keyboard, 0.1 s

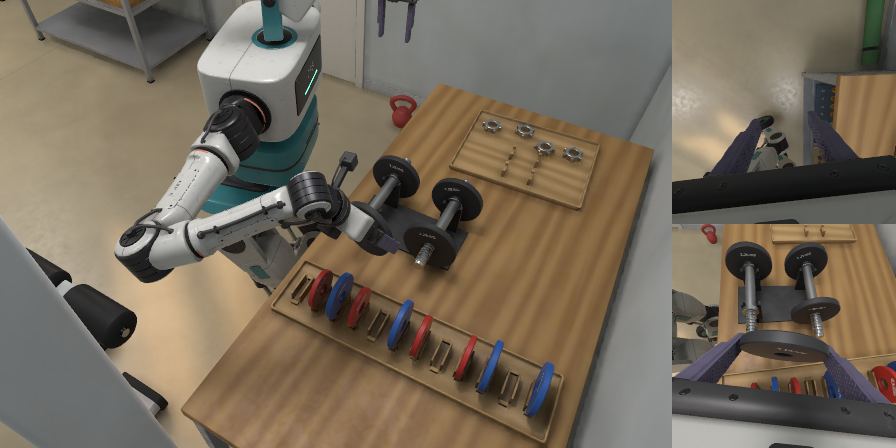R 53 798 668, 40 82 41, 73 -1 -68, 123. L 167 829 1474, 0 100 0, 91 0 -41, 75. Base. Camera 988, -1 76 65, 100 1 0

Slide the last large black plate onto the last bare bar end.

R> a10 f4 w10 q4 x10
